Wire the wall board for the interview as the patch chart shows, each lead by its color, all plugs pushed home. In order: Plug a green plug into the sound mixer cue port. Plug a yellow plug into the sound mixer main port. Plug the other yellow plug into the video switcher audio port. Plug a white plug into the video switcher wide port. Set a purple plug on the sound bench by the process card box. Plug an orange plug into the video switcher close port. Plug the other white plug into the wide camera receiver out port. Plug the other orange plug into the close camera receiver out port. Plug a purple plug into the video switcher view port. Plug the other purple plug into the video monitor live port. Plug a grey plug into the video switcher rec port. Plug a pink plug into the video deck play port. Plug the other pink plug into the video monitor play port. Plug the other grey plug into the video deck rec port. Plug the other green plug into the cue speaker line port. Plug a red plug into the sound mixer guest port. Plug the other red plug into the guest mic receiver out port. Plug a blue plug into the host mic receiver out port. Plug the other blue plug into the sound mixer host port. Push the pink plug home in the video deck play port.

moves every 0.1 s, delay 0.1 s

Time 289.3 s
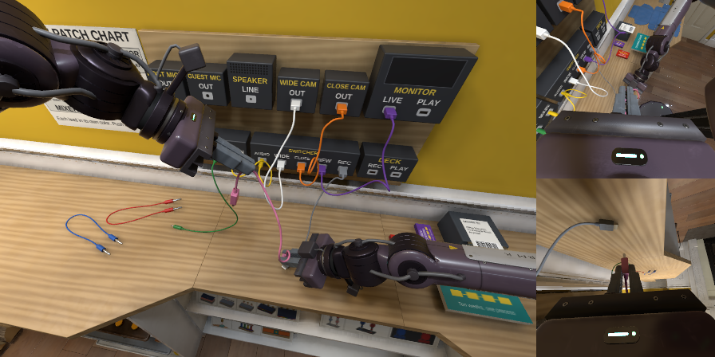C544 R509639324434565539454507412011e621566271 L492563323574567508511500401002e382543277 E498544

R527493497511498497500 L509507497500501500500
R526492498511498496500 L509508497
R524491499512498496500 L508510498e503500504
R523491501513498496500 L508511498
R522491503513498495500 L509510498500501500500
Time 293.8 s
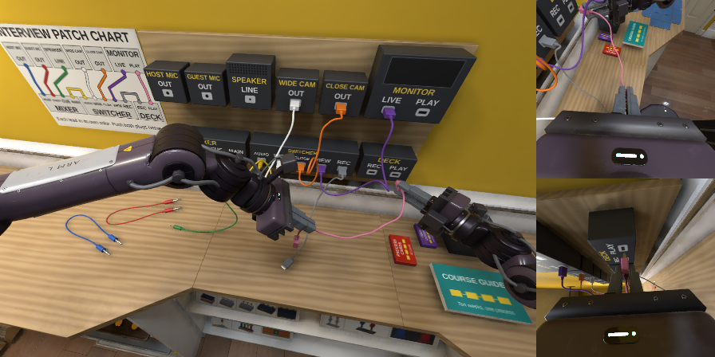C544 R580606355438500578500600500011e629556241 L521601320574567501502500400002e398557294 E498544

R498498504501499500500
R498498504
R498498504500500500500
R498498502
hold
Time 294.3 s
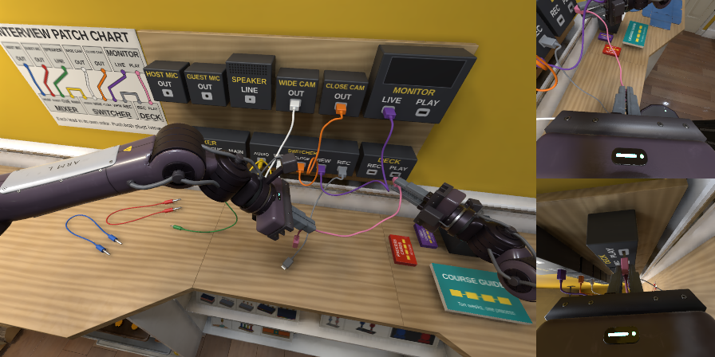C544 R579606358437499578500600501011e629556244 L521601320574567501502499400002e398557294 E498544

hold
hold
R499499499
R499499500
R499498500
R499498500
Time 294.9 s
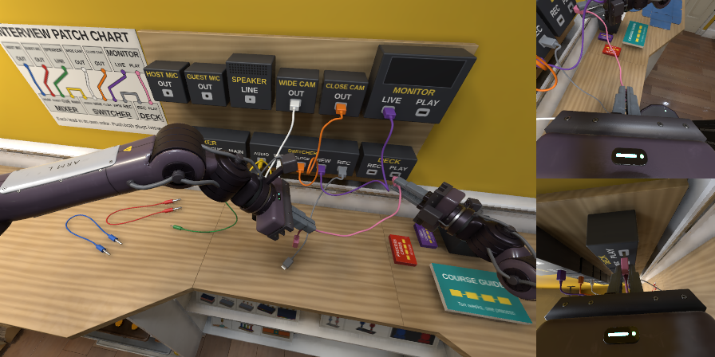C544 R579606358437499578500600500011e629557244 L521601320574567501502499400002e398557294 E498544

R499498501
hold
R499499501
R499499501
R500498501
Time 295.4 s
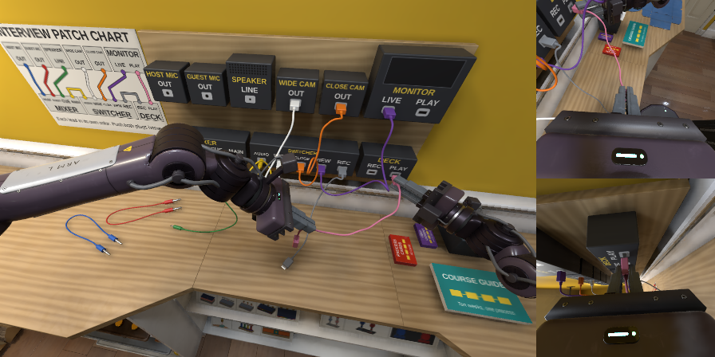C544 R579605359437500578500600500011e629557245 L521601320574567501502500400002e398557294 E498544

R500498501
R500498502
R500499502
R499499499500500500500
hold
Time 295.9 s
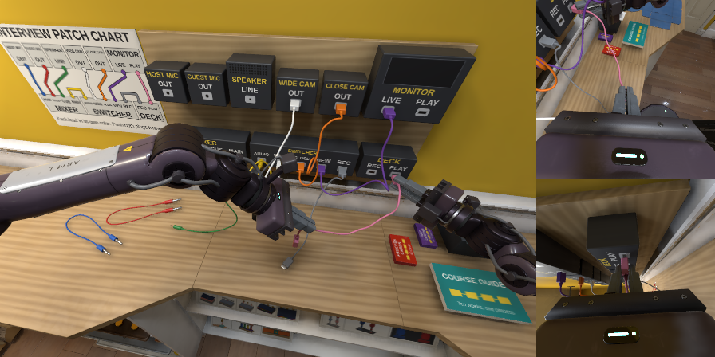C544 R579606360437500578500600500011e629557246 L521601321574567501502500400002e398557294 E498544

hold
hold
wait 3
R499499500
hold
R499499501
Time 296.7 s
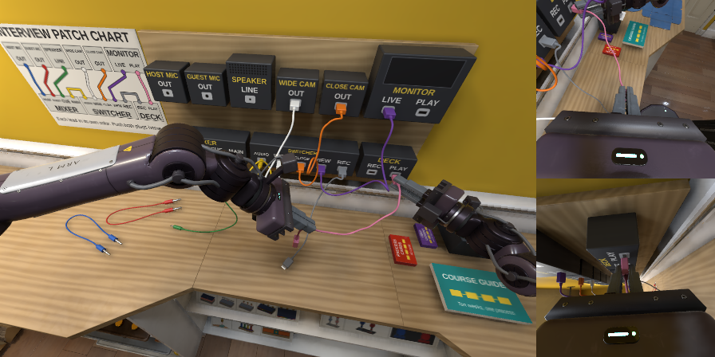C544 R579605360437500578500600500011e629557245 L521601320574567501502500400002e398557294 E498544

R499499502
R499499503
R500498504
R500498504
R500498504
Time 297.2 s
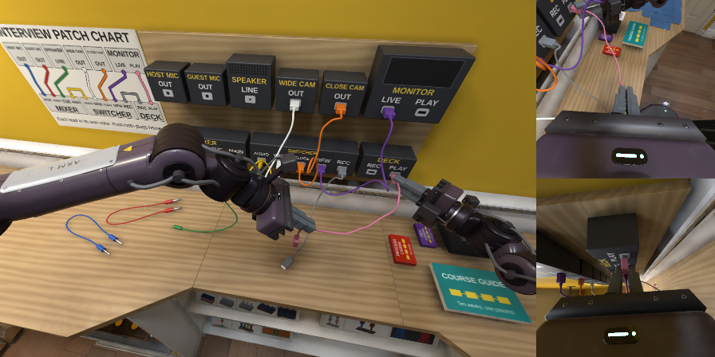C544 R579606360437500577500600500011e629557246 L521601321574567501502500400002e398557295 E498544

R500498505
hold
R501498506
hold
R500498505
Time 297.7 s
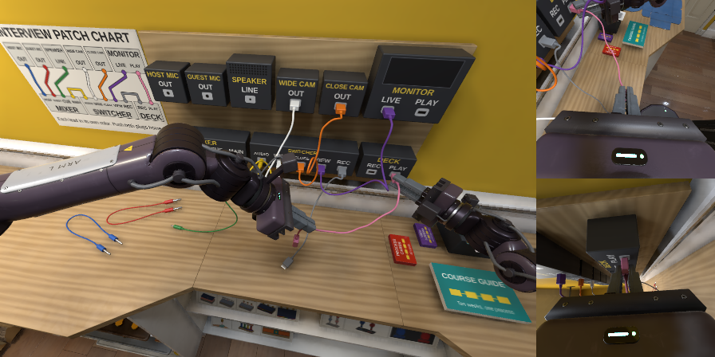C544 R579606362437500577500600500011e629557247 L521601321574567501502500400002e399558295 E498544

R500498505
R500498506
R500498507
hold
hold
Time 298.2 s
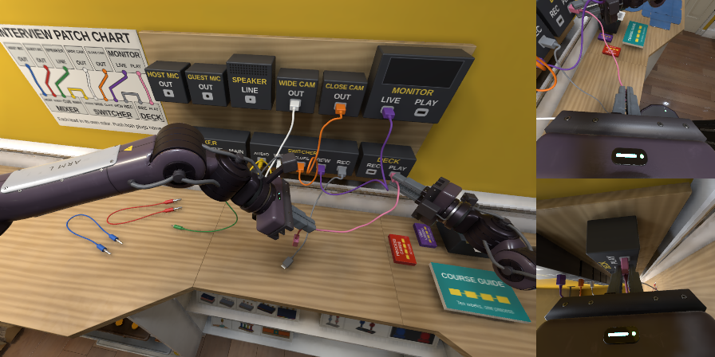C544 R580606362436500577500600500011e629558248 L521601321574567501502500400002e399558295 E498544

R500498505
R500498502
R499498500
R499498498
R499498497
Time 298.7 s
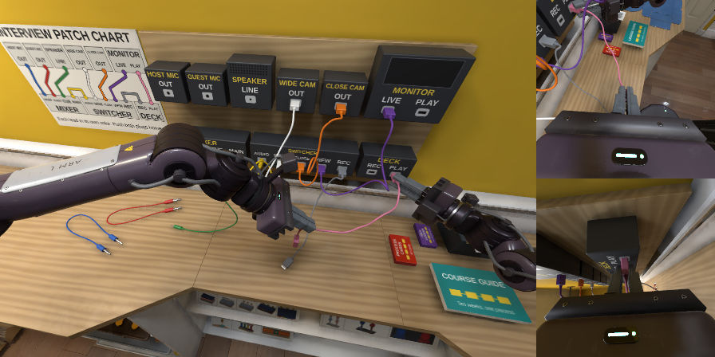C544 R580606362437500578500600500011e629557247 L521602321574567501502499400002e399558295 E498544

hold
hold
hold
hold
R498498497
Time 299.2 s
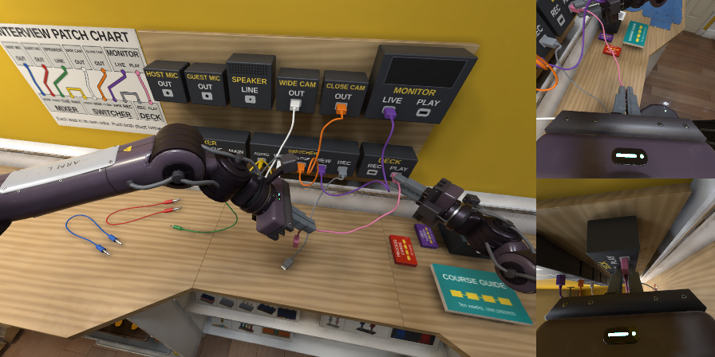C544 R579605361437500578500600500011e629557245 L521601320574567501502499400002e398557294 E498544

R498498496
hold
hold
R499498498500500500500
hold
hold
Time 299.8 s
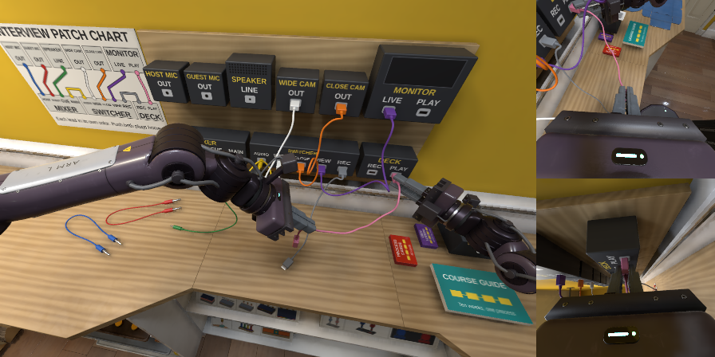C544 R579605361438500578500600500011e629557245 L521601320574567501502499400002e398557294 E498544

hold
R499499499
hold
hold
hold
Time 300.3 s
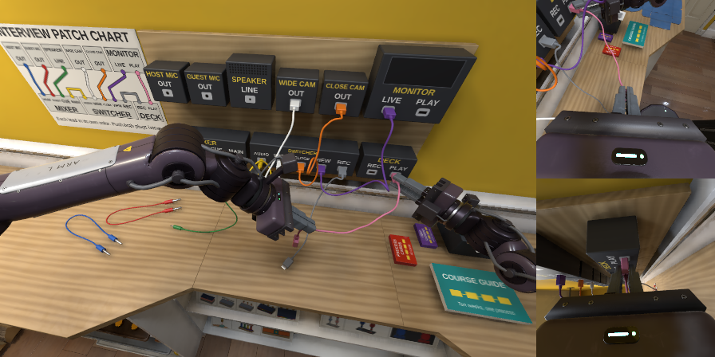C544 R579605361437500578500600500011e629557246 L521601320574567501502500400002e398557294 E498544

R499499499500500500517
hold
hold
hold
hold
hold
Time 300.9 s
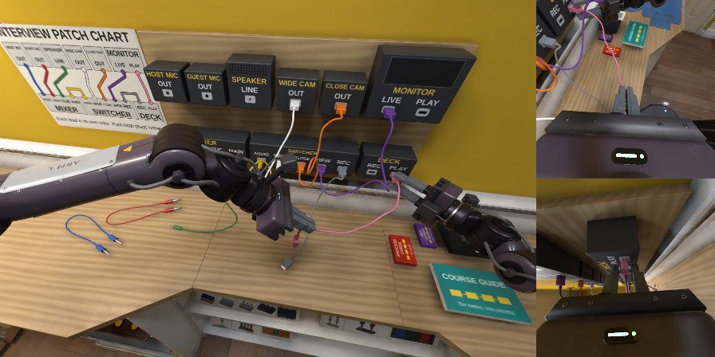C544 R579606361437500578500600500028e629557246 L521601320574567501502499400002e398557294 E498544

hold
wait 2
R500498498
R501498494 L499500499
R503498489501500499500
R507499486 L499501498
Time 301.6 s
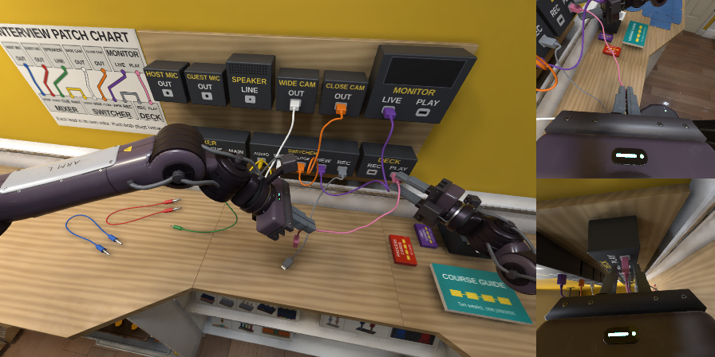C544 R580605360437500578500600500028e629557245 L521602320574567501502499400002e398557294 E498544

R510499484 L499502498
R511499484 L498503498
R510500484 L498503499
R506502483497499501500 L498504499
R503504482494499503504 L498504498
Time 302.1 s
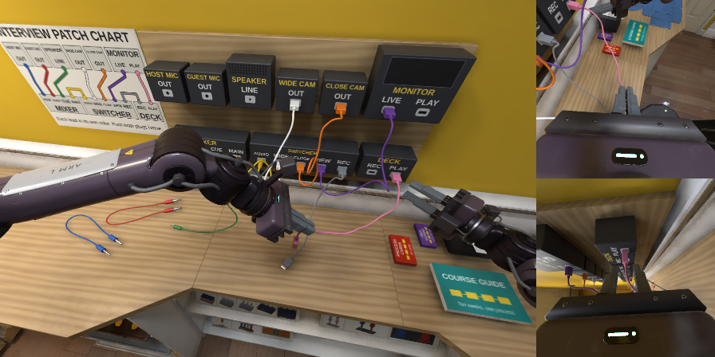C544 R586606352437501578500600500028e629554239 L520603320574567501502499400002e398558294 E498544

R500506480491498504500 L498505498
R496508479489498504500 L498506498
R494509479488498504500 L498506498
R493509478488497504505 L498506498500499501500
R493509478487497504500 L498506498
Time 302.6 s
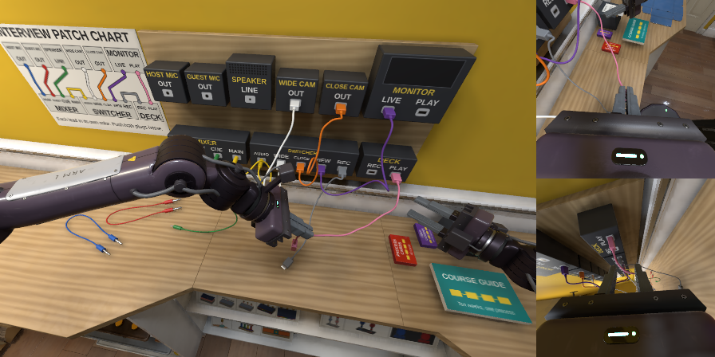C544 R585610341434511575493598480033e629550231 L520607320574567501502499400002e398560294 E498544

R493510478487497504500 L499505497
R493509478488497505500 L498506498
R493509477488498505500 L498506498
R493509477487498504503e497495488 L498506498
R493509477487497504500 L498506498
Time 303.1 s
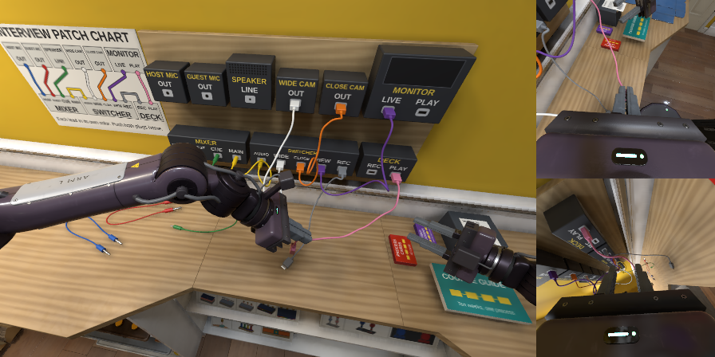C544 R582616329430522568486589457036e627546225 L520610319573568501503499400002e398562293 E498544

R494509478488497505496 L498506498501499501500
R493510478488497505500 L499506498
R490511481487497504500 L499506498
R487512485487497504500 L499506498
R483512488488498504500 L498506499
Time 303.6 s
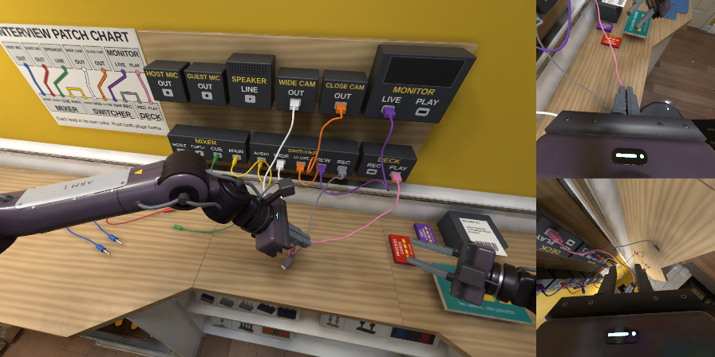C544 R578622318424531557482574436032e626543221 L519614319573569503503500400002e398563293 E498544

R480512491488498504500 L498505499
R479512492487497504500 L498504498
R479512492487497505500 L498504497500499500500
R479512493488498505505 L498504497
R479512493488498504503 L498504498
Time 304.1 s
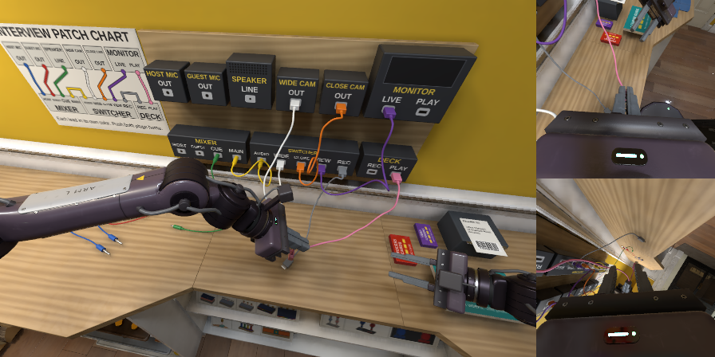C544 R567629314419536546479555419032e628544226 L519617318573569503504500400002e397565293 E498544

R479511493487497504500 L499504498
R479511493487497504500 L499505498
R480512493488498504500 L499505498
R480512492488498504500 L499505498500500501500
R480512491488497504500 L498505498
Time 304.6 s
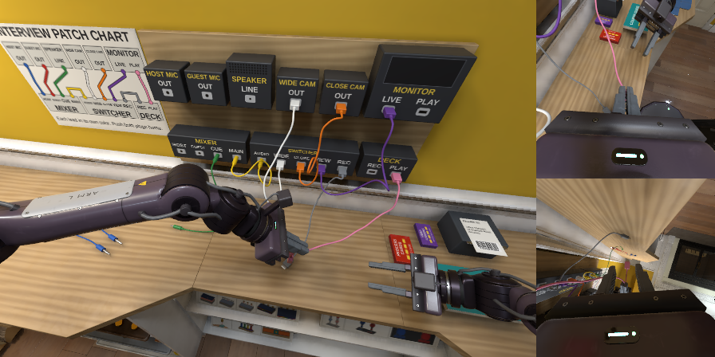C544 R556636310414539533479532408035e629549233 L519620318572569503504500400002e397566292 E498544

R479511493488497504500 L498504498e500498500
R478509496490498504504 L498503499
R476506500493499503500 L499502499
R473502505
R470499508499500500500
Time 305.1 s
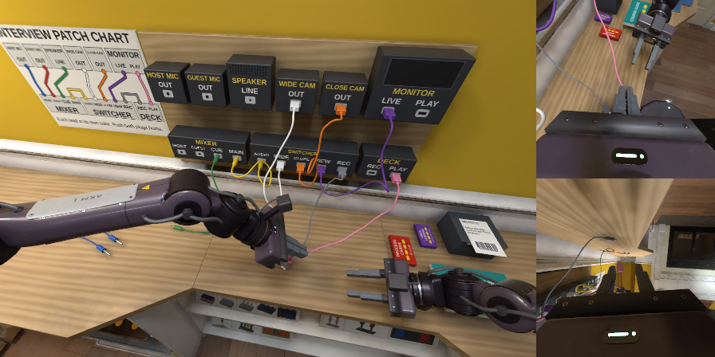C544 R544642309410538522482513403038e629556243 L518623317572569503504500400002e397567292 E498544

R469499509500500500497
R469499509
R470499509
R471499508500500499507
R476499506
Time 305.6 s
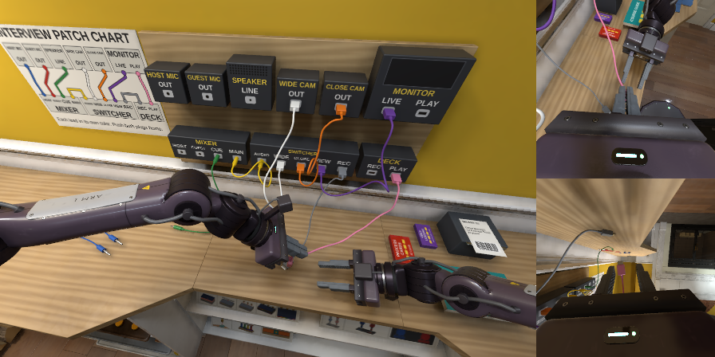C544 R527642314410538522482513403036e627563252 L519623317572569503504500400002e397567292 E498544

R482499505
R491499502
R497500500
hold
hold
hold
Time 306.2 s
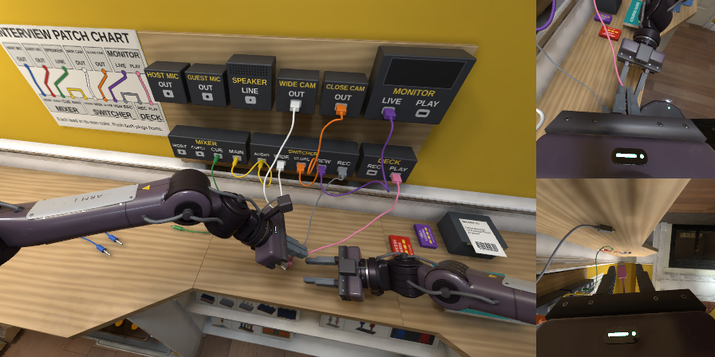C544 R521642316410538522482513403036e626566257 L519623317572569503504500400002e398567292 E498544

hold
R497498501
R494496503501501500500
R489494505
R486494505502500500503e496503512
R485494506
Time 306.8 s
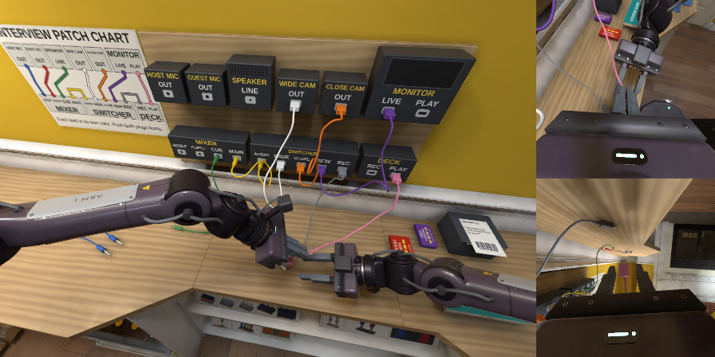C544 R518640318410538523481514403036e625567259 L519623317572569503504500400002e397567292 E498544

R485495505501501500500
R487497502
R491498501500500500496
R495498500
hold
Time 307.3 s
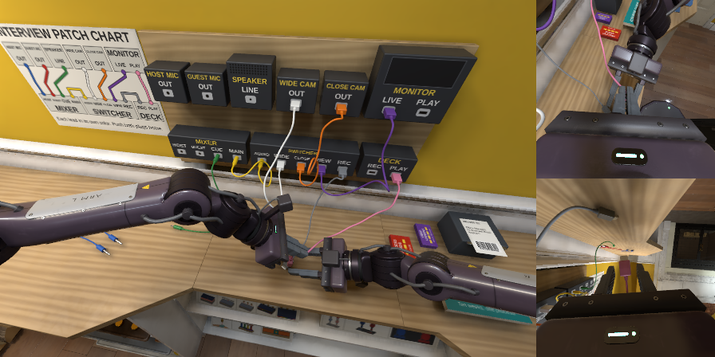C544 R512638320410537524481515403039e623568263 L519622317572569503504500400002e398567292 E498544

hold
hold
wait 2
R499500499501500500466
hold
R499499499500500500500
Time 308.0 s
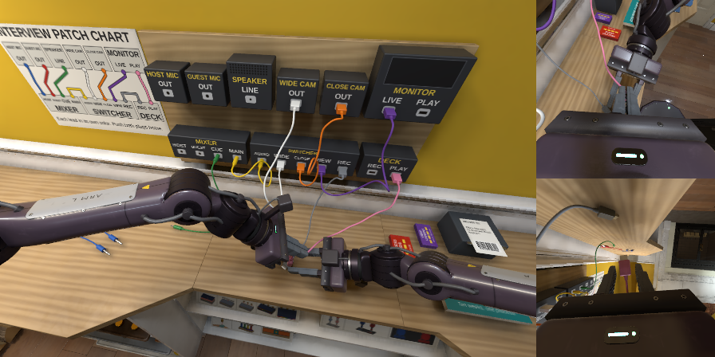C544 R512638320410537524481516403034e623569263 L519622317572569503504500400002e398567292 E498544

hold
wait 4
L499499499500500500515
L499499499500500500514
hold
hold
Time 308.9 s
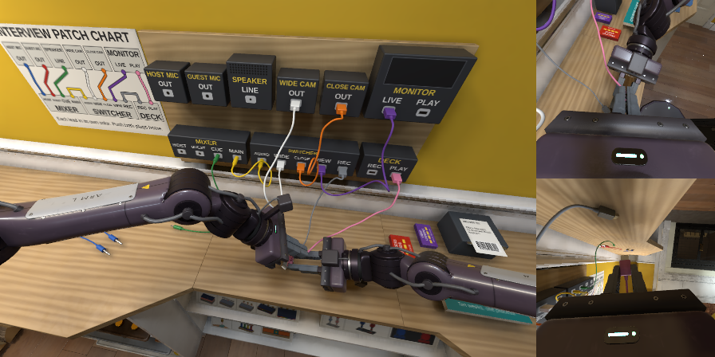C544 R512638320410537524481516403019e623569263 L519622317572569503504500400002e398567292 E498544

hold
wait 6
L500499499
hold
L499499499
hold
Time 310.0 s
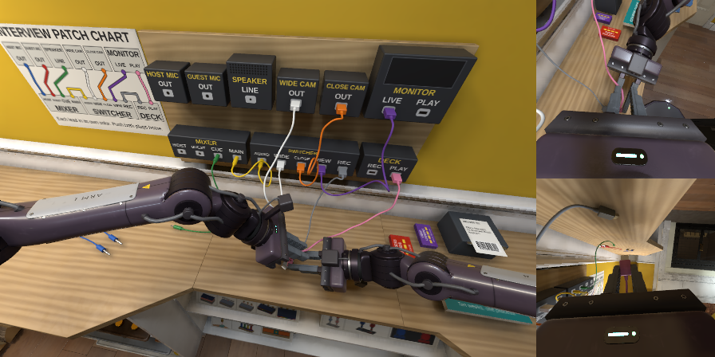C544 R512638320410537524481516403019e623569263 L519622317572570503504500400016e398567292 E498544

L499499499500500500505
L497497498
R500500498 L494495496
L492494497
R500499498 L491493498501500500505
R501499498 L491492498500500500497
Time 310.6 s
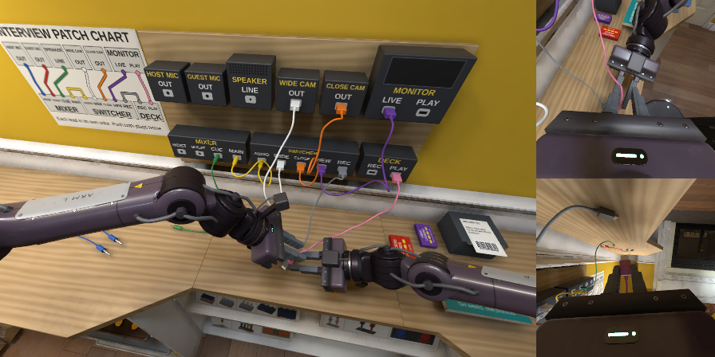C544 R512638320410537524481516403019e623569263 L516620317572570503504500400021e396566291 E498544

R502499498 L492492498
R507497497501499499500 L494494498500499499500
R512495496501498498500 L495497498
R518492495502498496500 L496500498499499499503
R523490495503497495500 L497502499498499499504
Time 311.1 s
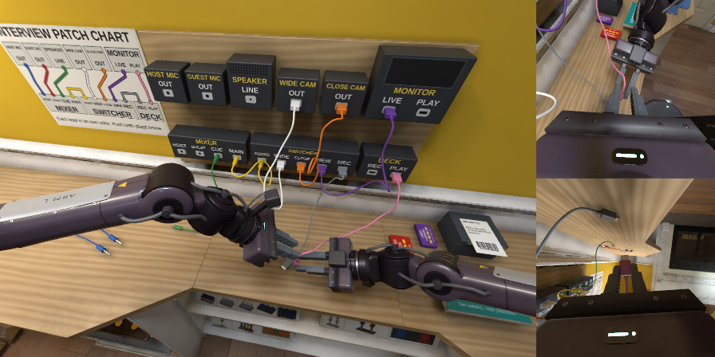C544 R516637319411539523483517403019e625566260 L513617316572569504505500400018e393564288 E498544

R526489495503496495500 L498503500
R526489495502496495500 L499504500499499500500
R526488496503496495500 L499504500499498499500
R525488496503496496500 L498503500498498499500
R525488496503496496500 L497503499498499499500
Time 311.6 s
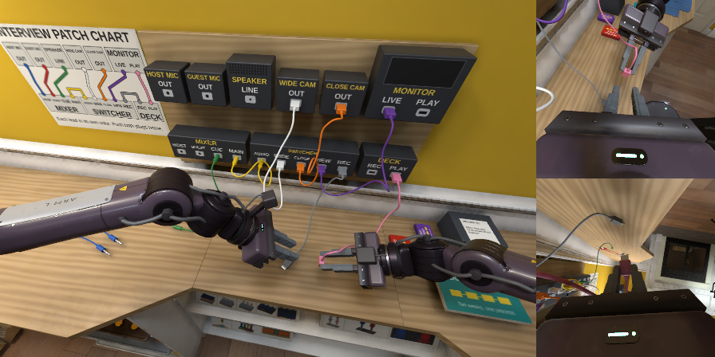C544 R531631317413546519491524403019e628558249 L512620317573568504508497400022e392566287 E498544

R525488496503497495500 L498503499499499499500
R525489495503497495500 L498504500499498499500
R525489495503496495500 L498504500499498499505
R524488497503495493500 L500505500498498499500
R521487498504495492500 L501506502498498499500
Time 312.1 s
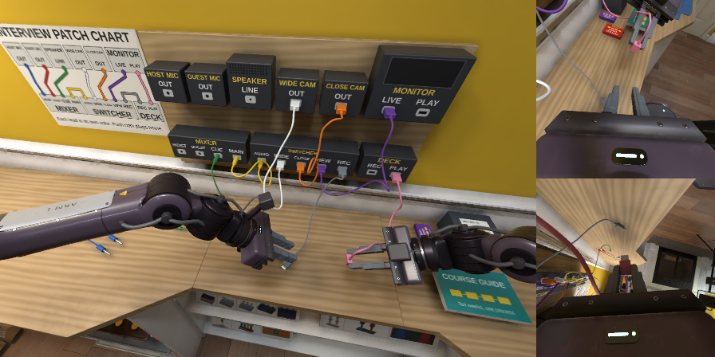C544 R546625315417553517500530405019e629553239 L512622317574567504511493401022e391568286 E498544

R519485499506495491500 L503508504498498499500
R518483500507494489500 L504509505498498498505
R517482500507494489500 L504510504497498498497
R516482501507494489500e500502496 L504510504497497498500
R516482501507494488500 L504510505498497498500e505504503
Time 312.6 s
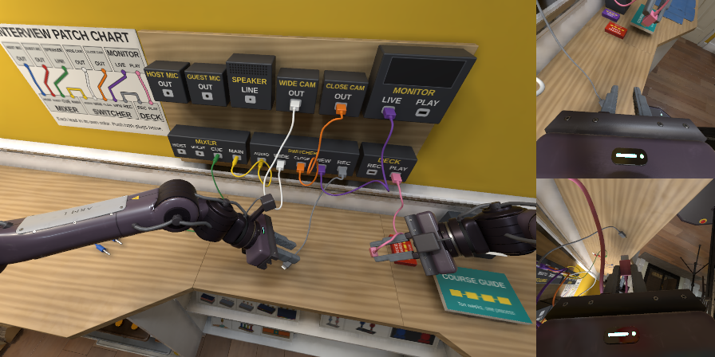C544 R557616315427566516516540410019e629550233 L514627320576565503514488402027e393571287 E498544

R517481502507494488500 L504510504498497499500
R517482502507494489500 L504510505498497499500
R518483501507494489500 L504511505497497498500
R518481502507494489500 L504510506497497498500
R517481503507494489500 L504510505498498498500
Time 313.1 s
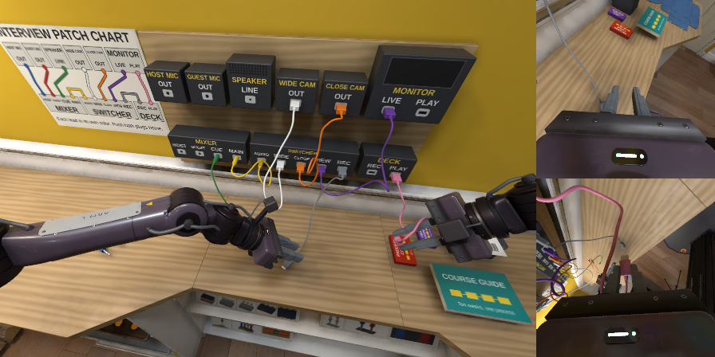C544 R567607317441578518536546419019e629549231 L517633323578563504520482404024e396574288 E498544

R517481502507494489500e501504506 L504510505498498498500
R517480501507494488500 L504510504497497499500
R517481501507494488500 L504510504497497499500
R517482502507494489500 L504510504498497498500
R514482504507494489500 L503508505498498498500
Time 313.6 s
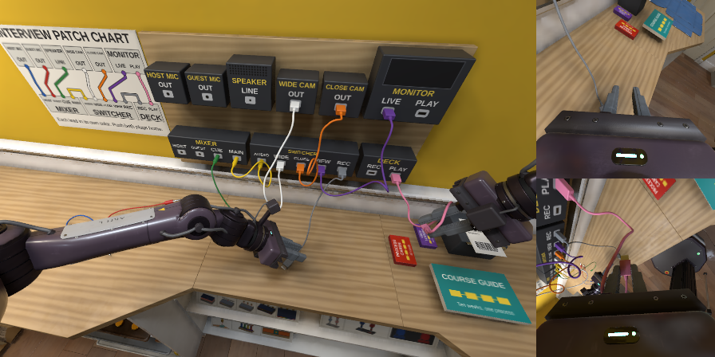C544 R577597319456587524555547431019e629551232 L520640326579561505524477406024e399579289 E498544

R509483505506494489500e500496511 L501506505498498499500
R504486507505495491500e500493512 L500504505498498499500
R501489507504496493500e499493512 L499503505
R500489508504496493500e500491511 L499501505499499499500
R499490507504497493500e499490510 L500501503499499499500
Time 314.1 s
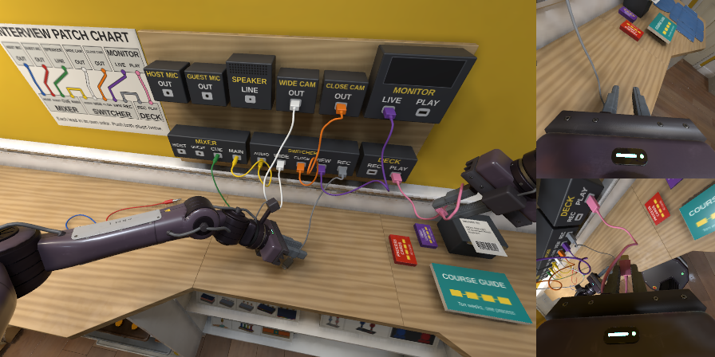C544 R581589323469590529569543441019e629547236 L521642330580559505526473407024e401581290 E498544

R499489507504497494500e499490509 L500501504
R499489507504496494500e498490509 L500501504499499500500
R500487509505495492500e497483507 L500500505499498499500
R499486510506495491500 L499501506499498499500
R499483511506494490500 L499502506499498499500
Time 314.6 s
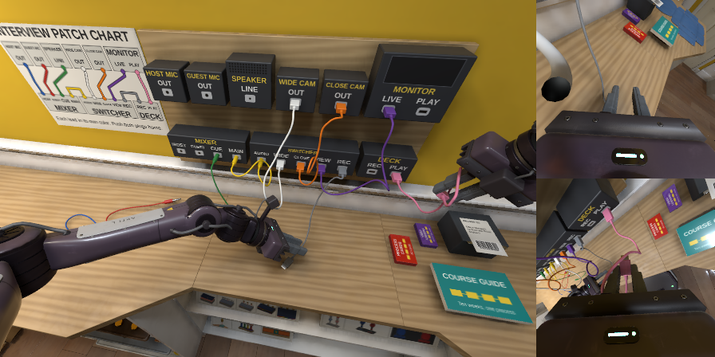C544 R581583328479591534579537450019e628540240 L521643332581558506528471408024e402582290 E498544

R499483510506494490500 L499502506498498499500
R499484511506494491500 L499501506
R500484512506494491500 L500502506499499499500
R501484512506494490500 L500503507498498499500
R501484511506494490500 L499503507498498499500
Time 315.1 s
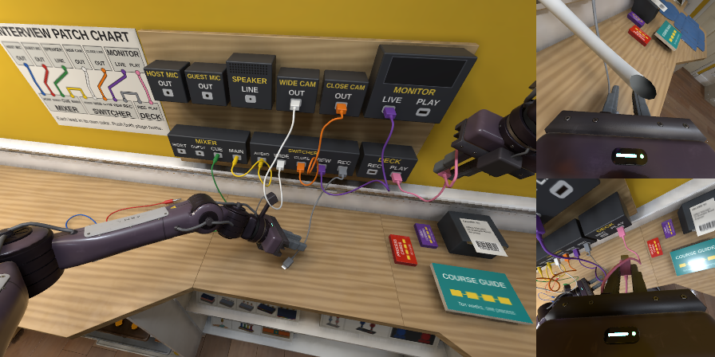C544 R582574335491590542589526463019e623524240 L521645336582557507530468410024e404583291 E498544

R500484511506494490500 L499502506499499499500
R500485511506495490500 L499502505499499499500
R499486512505495492500 L500502505499498499500
R498487513502495493500 L500502506
R497490514499496495500 L500500506
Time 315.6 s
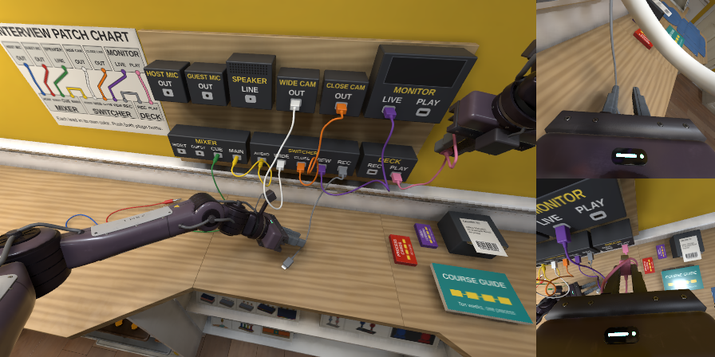C544 R582567342502586551596513475019e618514242 L521647340582556508532465412024e406584291 E498544

R495493515498497496500 L499499505
R494494515497497497500 L499499504
R494493514496497497500 L500499504
R494493514496497497500 L500499505
R494493514497497497500e484489522 L500499504
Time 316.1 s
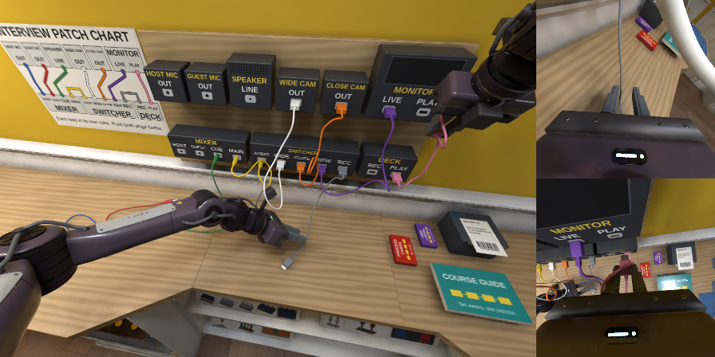C544 R580563351505589545598504481019e608503249 L522647343582556508532465412024e408584292 E498544

R495494511497498498500 L500499503
R496495507498499499500e492498516 L500499502
R498496503499499499500 L500499501
hold
R499499498
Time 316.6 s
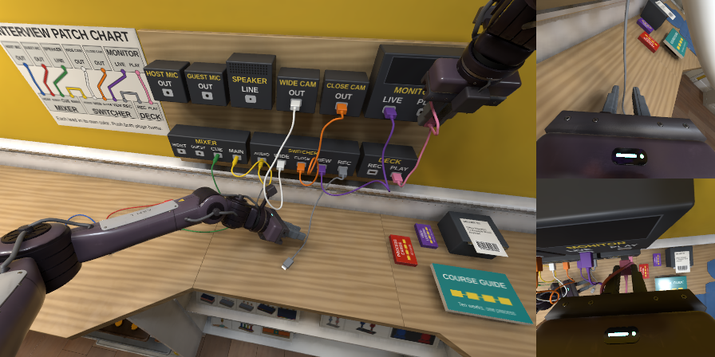C544 R578561356507591541599500484019e603500257 L522647345582556508532465412024e409584293 E498544

L499499498
hold
R499499500
R500498501
R501497502
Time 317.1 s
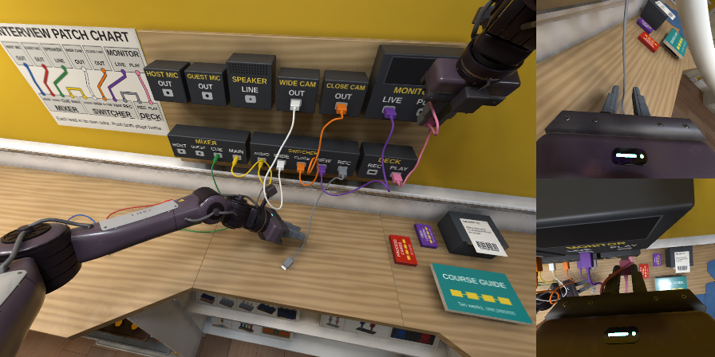C544 R578561356507591541599500484019e603500257 L522647345582556508532465412024e409584293 E498544

R501497502
R501498502
R500498502
R500499501 L499499499
R499499501
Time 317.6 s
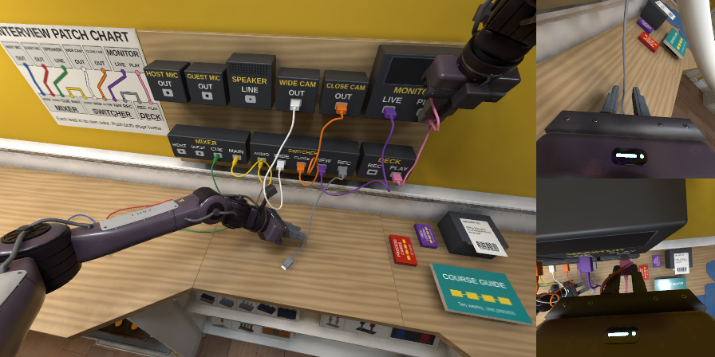C544 R579560358506591541599500484019e602499258 L522647345582556508532465412024e409584293 E498544

R499499501
hold
R500499500
R499499498
hold
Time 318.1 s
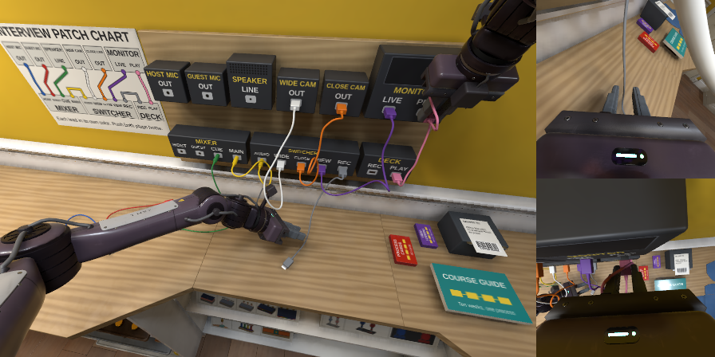C544 R579560359506591542599500484019e602499259 L522647345582556508532465412024e409584293 E498544

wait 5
R499500499
R499501499
hold
hold
R499501500
R499501501e499502508
